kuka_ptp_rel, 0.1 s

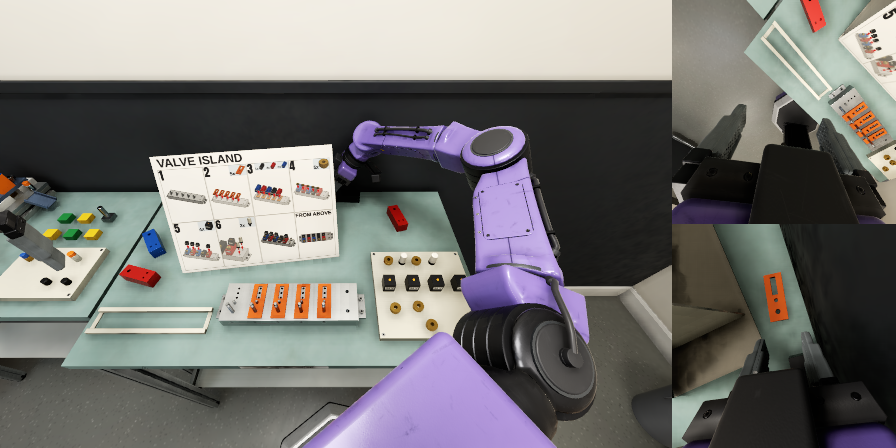R joints 110 52 42 66 -19 -56 -46, 650 -386 64, 35 40 -85, 75 -67 0, 44. L joints 162 4 7 90 19 -87 32, 514 225 295, 0 0 -100, 0 -100 0, 94. Torso joints 712. Base. Head -34 49. Camera 115 -44 606, 55 -37 -75, -56 -83 0

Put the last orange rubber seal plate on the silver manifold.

R: PTP_REL {A1 -0.82, A2 -1.66, A3 0.33, A4 -1.20, A5 0.50, A6 0.26, A7 0.34}
